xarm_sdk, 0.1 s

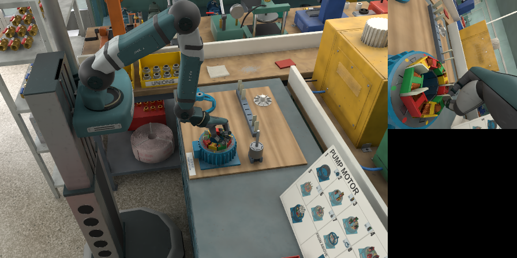R 491 -29 125, 29 -38 -88, 89 44 10, 0, tips 14 37 122, 17 55 125, 7 45 63. Base. Camera 250 -994 1113, 9 73 -68, 99 -15 -4
arm.set_servo_cartesian([490.8, -29.4, 125.3, 173.4, 27.6, 113.1])
arm.set_gripper_position(0)
arm.move_thumb(13.7, 36.8, 122.2)
arm.move_index(16.7, 55.4, 124.6)
arm.move_middle(6.7, 44.9, 63.1)
base.move(0.0, 0.0, 0.0)

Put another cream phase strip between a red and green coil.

arm.set_servo_cartesian([491.2, -27.8, 134.7, 173.8, 27.3, 113.6])
arm.set_gripper_position(31)
arm.move_thumb(14.8, 33.1, 123.2)
arm.move_index(16.2, 58.8, 125.6)
arm.move_middle(6.7, 44.4, 63.6)
base.move(0.1, 0.0, 0.0)
